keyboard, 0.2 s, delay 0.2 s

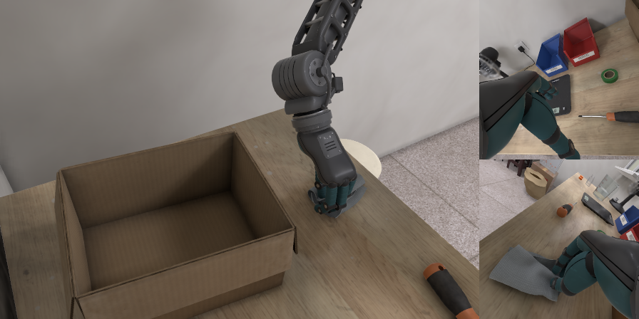R 183 534 480, 1 100 1, 50 0 -86, 7, tips 16 36 124, 21 57 125, 4 58 125, -12 58 122. L 439 330 238, 0 100 0, 62 0 78, 96, tips 15 12 123, 21 -106 124, 4 -106 125, -13 -107 122. Base. Camera 554, 4 68 73, 100 -5 0

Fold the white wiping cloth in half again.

R> a1 w2 x7 thumb 0 2 0 index 0 -5 -1 middle 0 -3 0 ring 0 -4 0
